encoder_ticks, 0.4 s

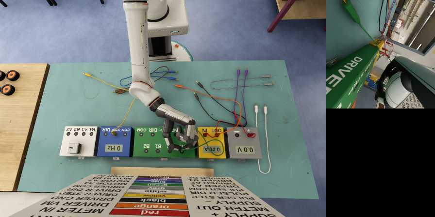R joints 7 39 100 104 61 119, 851 70 106, 96 0 -27, 1 100 1, 0, tips 25 55 155, 26 79 157, 10 64 89, -15 61 80, -31 60 72. Torso joints 495. Base. Camera 896 23 774, -32 -2 -95, 7 100 -5
2122,2493,3187,3227,2739,3402,0,25,55,155,26,79,157,10,64,89,-15,61,80,-31,60,72,495,0,0,2048

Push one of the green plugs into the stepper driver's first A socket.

2119,2504,3180,3229,2732,3400,0,25,60,152,27,75,154,9,64,89,-15,61,79,-31,60,72,495,0,0,2048
